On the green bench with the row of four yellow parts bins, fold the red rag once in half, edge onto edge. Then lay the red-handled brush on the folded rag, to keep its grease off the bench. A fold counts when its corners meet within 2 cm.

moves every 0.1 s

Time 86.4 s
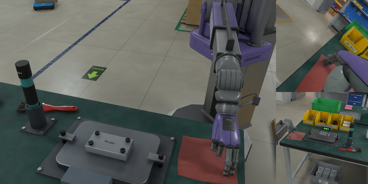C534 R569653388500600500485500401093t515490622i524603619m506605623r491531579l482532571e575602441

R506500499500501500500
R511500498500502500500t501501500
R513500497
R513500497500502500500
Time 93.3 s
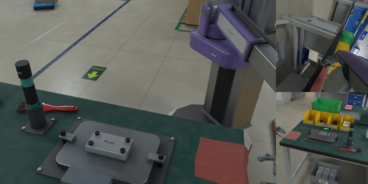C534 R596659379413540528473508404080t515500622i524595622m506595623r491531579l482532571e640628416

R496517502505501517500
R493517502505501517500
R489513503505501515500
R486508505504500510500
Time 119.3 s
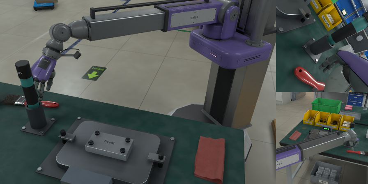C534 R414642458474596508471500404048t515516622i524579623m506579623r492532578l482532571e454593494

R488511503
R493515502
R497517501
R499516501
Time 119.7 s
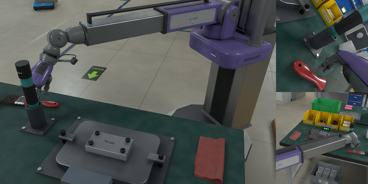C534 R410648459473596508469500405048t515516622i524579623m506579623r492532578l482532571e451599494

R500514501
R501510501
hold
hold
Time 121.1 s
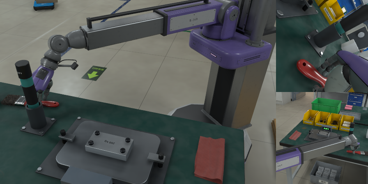C534 R410652458473596508469499405032t515523622i523573623m506568623r492532578l482532571e451603494

Rt500504500i500490499m500495500
Rt500504500i500489499m500495500
Rt500504500i500491499m500495500
Rt500499500m500500499
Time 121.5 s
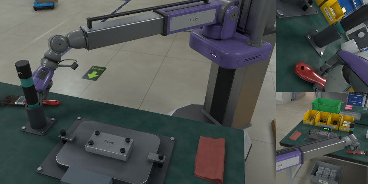C534 R410652459473596508469500405021t515526622i524562623m506564624r492532578l482532571e451603494

Rt500501500i500501500m500498499
Rt501511497i499497499m500493497r500499498l501500499
Rt503522493i499492498m499488496r500499496l501499496
Rt503524491i498489497m499487495l502499496
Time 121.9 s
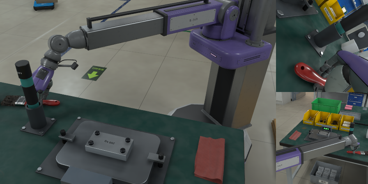C534 R410652459473596508469500405020t515527622i523562623m507563623r492531578l482532570e451603494

Rt502518494i499491498m499490497r500499496l502499496
Ri499490497r500499496l502500496
Rt502520493i499489497m500489496r500499496l501499496
Rt502523491i498488497m500488495r500499496l501499496
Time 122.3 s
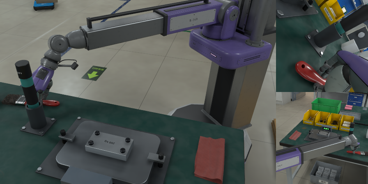C534 R410652459473596508470500405018t515528622i524561623m506562623r492530573l484531564e451603494

R500498501t502522492i498489497r500499496l501499496
R501495502t502524490i498487496m499488494r500499496
R502491502t502523491i498489497m499489495r500499496l500500497
R504484504t501518494i498491498m499491497r500499496
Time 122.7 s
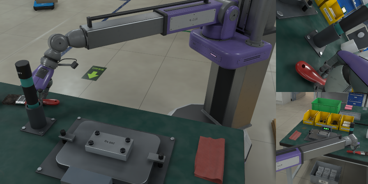C534 R410651459473596508469500405017t515529621i524561623m507561622r492529569l484530559e451601494

R506479505m499492497r500500496
R510477508i498489497r500500496l500501499
R512477509t502517494m499493497
R508485507
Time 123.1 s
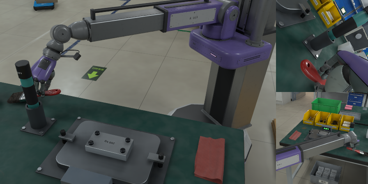C534 R414642461473596508469500405015t514530621i524562623m506558622r492528565l483531557e455594497

R503494504m500496498r500501498
Rt503518494i498488497m500495498
Rt503521492i498486496m500494497
R502499500t504524490i498484495m500492496
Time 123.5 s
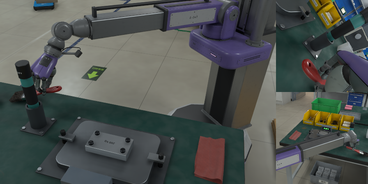C534 R414641462473596508469500405015t514530621i524562623m506559622r492529564l483531557e455593498

R509501499
R518504499t504526490i497482495m499490496
R525506498t504525490m499489496
R528508497
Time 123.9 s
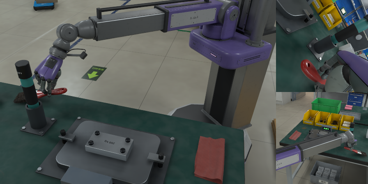C534 R420643461473596508469500405014t514530621i524561623m506558622r492529564l483531557e461595497

R528509497
R527510498
R523511498t505527489m499491496
R517513498
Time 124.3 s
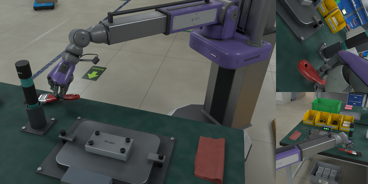C534 R431648459472596508469499405015t515529622i524561623m506557622r492529564l483531557e472599496

R509512499
R505510500t502519493i498489497m500496499
R502507501t500494502i501505501m500504501r500500501l500500501
Rt500484505i502509502m500506502
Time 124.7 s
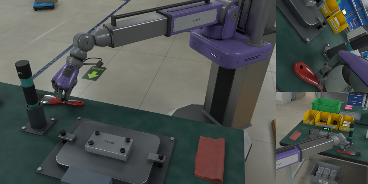C534 R434650459472596508469499405000t515545617i522552620m505552620r492529564l483531557e474601496

Ri502509502m500506501
Rt500483506i501509502m500504501
R500505502t501483506i500505501m500503501
Rt502479506i500504500m500504500
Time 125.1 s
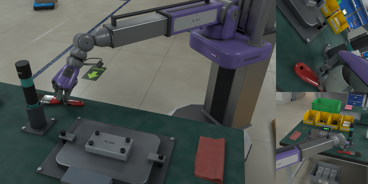C534 R434650458473596508469499405002t513543616i524562623m505559622r493529565l483531557e474601495

Rt503473506i500507500m500508500r500500503l500500502
Rt504467506i500510500m501511501r499499505l500499506
Rt505465504i500511500m501513501r499501509l500499507
Rt501486501i500511500m501513501r499501505l500500506
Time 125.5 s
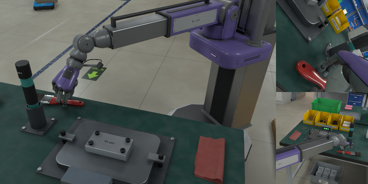C534 R434652459473596509469500405043t517513622i524571623m506570623r492529571l482530562e474603496

Rt499499500i500510500m500511500r500501503l500502507
Rt498507500r500501503
Ri500503500m500503500r500501503l500502505
Rr500501503l500501502
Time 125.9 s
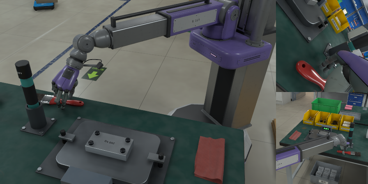C534 R434652459473596508469500405053t515513622i524581623m506581623r492530576l482532568e474602496

Rl500501502
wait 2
R497498503499497495500l500500501
R493497504498494491500
R488497506497492488500
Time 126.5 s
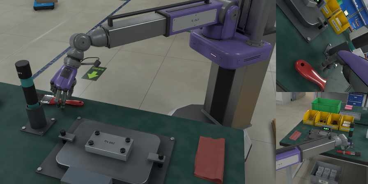C534 R433652459479597506473500404052t515513622i524581623m506581623r492531578l482532570e469602497

R488499506497491487500
R489501506497493490500
R493502504498495493500
hold
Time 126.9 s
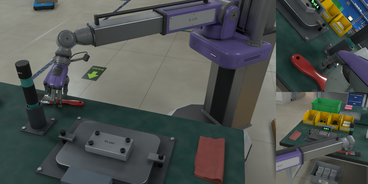C534 R429652461492600501483500401052t515513622i524581623m506581623r492531578l482532570e456602500

R499499502
hold
Rt500503500i500496500m500497500
Rt500505500i500494500m500495500
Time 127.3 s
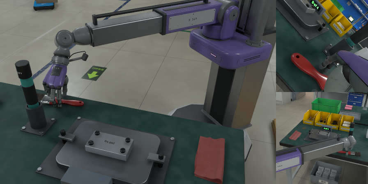C534 R429652461493600501484500401051t515514622i524580623m506581623r492531578l482532570e455602501

Rm500495500
Ri500495500m500495500
Ri500495500m500495500
Rt500501500i500495500m500495500
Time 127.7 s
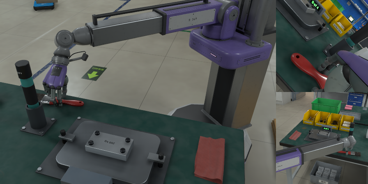C534 R429653461493600501484500401040t515518622i524573623m506574623r492531578l482532570e455602501

Rt500502500i500495500m500495500
Rt500505500i500495500m500501500
Rt500505500i500495500m500502500
Rt500505500i500495500m500502500
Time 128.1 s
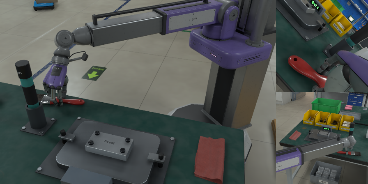C534 R429653461493600501484500401033t515522622i524567623m506573623r492531578l482532570e455602501

Rt500505500i500495500
Rt500505500i500495500
Rt500505500i500495499
Rt500505500i500495499
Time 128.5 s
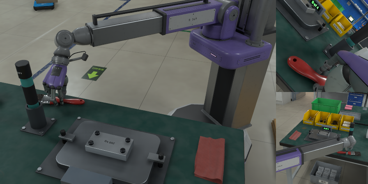C534 R429652461493600501484500401026t515527622i524562623m506573623r492531578l482532570e455602501

Rt500504499i499498500m500498500
Rt501510496i499496499m500495498r500500497l501500498
Rt501516494i498493498m500492498r500499496l502499496
Rt501516495i498491498m500492498r500499496
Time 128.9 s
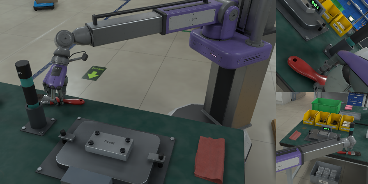C534 R429653461493600501484500401023t515528622i524562623m506571622r492531577l482532569e455602501

Rt501515495r500499496l502499496
Ri499490497r500499496l501499496
Rt501512496i499492498m499495498r500499496l501499496
Rt501511497m499496499r500499496l501499496
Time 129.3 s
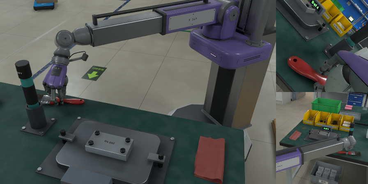C534 R429653461493600501484500401021t515529622i524561623m507570622r492530573l483531564e455602501

Ri499493499r500499496l501500496
R501497501r500499496
R501493501r500499496l500500498
R502487501r500499496l500500498
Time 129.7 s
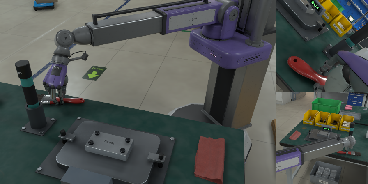C534 R429652461493600501484500401022t515528622i524561623m506570623r492528568l484530559e455601501

R504481502
R507476503
R510473504
R510478504t502513496r499501498l500501500
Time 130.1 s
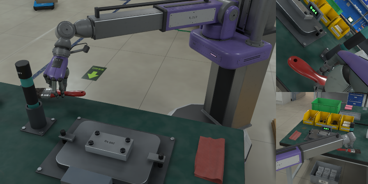C534 R431643462493600501484500401022t515528622i524561623m506570623r492528566l483530557e458593501

R506488503t502515495i499493498m500494498
Rt502517494i499492498m500493498
Ri498491498r500501498
Rt502518494i498490497m500492497l501500500
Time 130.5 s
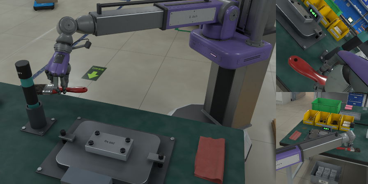C534 R433640462493600501484500401022t515529622i524561623m506570623r492528565l483531557e459591502

R503493500t502517494
R508483497
R518476493
R529473489
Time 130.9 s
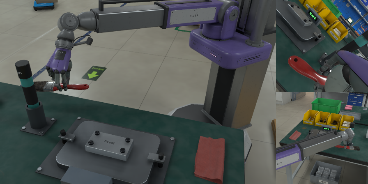C534 R436635461493600501484500401021t515529622i523561622m507570622r492529564l483531556e462587501

R539475485500498500500
R546482481500495500500
R551488479500491500500
R553493479500487500500
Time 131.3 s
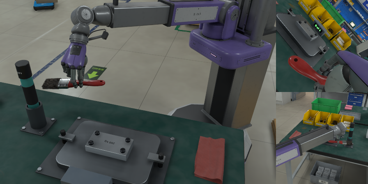C534 R454627453493600501490500400021t515529622i523561622m507570622r492529564l483531556e477580494

R553495479500484500500
R552496479500482499500
R552496480500482499500
R552495480499483499500
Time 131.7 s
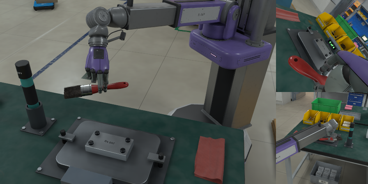C534 R475626443493600499514500401021t515529622i523561622m507570622r492529564l483531556e491579486

R552495480499483500500
R553496481500482499500
R553498481500482499500
R553500480500482499500
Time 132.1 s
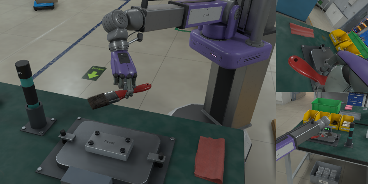C534 R497625434493600497538500408021t515529622i523561622m507570622r492529564l483531556e504578477

R552501480500483500500
R552501479499483500500
R551501479499483499500
R552501478500483499500
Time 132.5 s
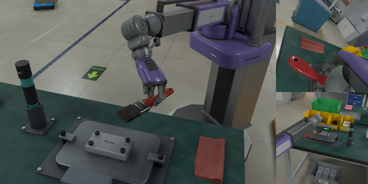C534 R519626425494600495560500420021t515529622i523561622m507570622r492529564l483531556e518579467

R551501478500483499500
R552501477500482499500
R550502477500483499500
R549503478499483500500
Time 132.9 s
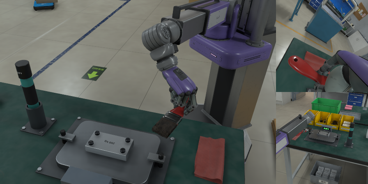C534 R540627414496600495578500437021t515529622i523561622m507570622r492529564l483531556e531580453

R546510480499484500500
R543520482500484499500
R536528485500486499500
R525531489499491500500
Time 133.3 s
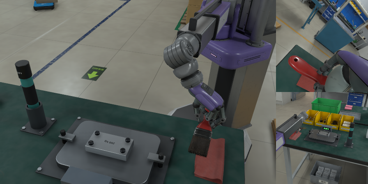C534 R557635406497600494590500456021t515529622i523561622m507570622r492529564l483531556e543587441

R517532493499495500500
R510529497
R506524498
R504519500
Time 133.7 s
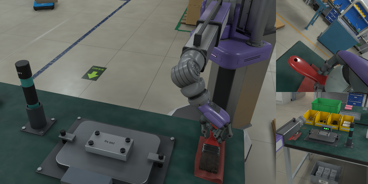C534 R563648403497600493592500460021t515529622i523561622m507570622r492529564l483531556e547598438

R503511500
R501504501
hold
hold
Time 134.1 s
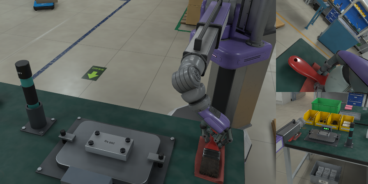C534 R563651403497600493592500460021t515529622i523561622m507570622r492529564l483531556e547601438

hold
R500500501
R500502501i499491498m499493498
Rt501511497i500497500m499496499r500500502l501500503
Rt500499499i500507500m500502500r499501506l500500505
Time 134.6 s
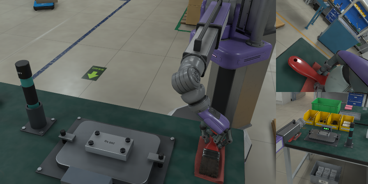C534 R563652403497600493592500460022t515529622i524562623m506570622r492529565l483531557e547601438

Rt500490500i501514500m500506500r499500509l499501512
Rt500488500i500514500m500507500r499502510l499501508
Rt500489501i500513500
Rt500495501i500506499r500501503l500501502
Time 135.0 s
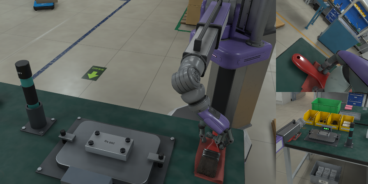C534 R563652403497600493592500460042t515519622i524575623m506577623r491530576l482532566e547601438

Rt500499500i500503499r500501502l500501505
R500498501m500499500
R500492501t500501500l500500502
R500484501t500498500i500502500m500502500l500500501
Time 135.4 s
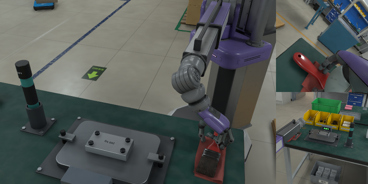C534 R563651403497600493592500460045t515518622i524578623m506577623r491532578l482532570e547600438

R500475501500502500500t500495500i500505500m500506500
R500469501500504500500t500492500i500507500m500508500
R500465501500508500500t500494500
R500464501500511500500
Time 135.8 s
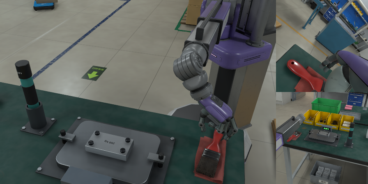C534 R563639403497600493589500455058t515511622i524584623m506584623r491532578l482532570e548590439

R501466501500512500500
R501470501500511500500
R500476501500509499500
R500481501500507500500
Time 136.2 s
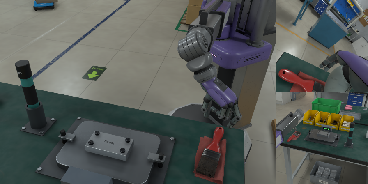C534 R563627403496600494581500441060t515510622i524585623m506585623r491532578l482532570e550580443

R500489501
R500495501499501500500
hold
hold
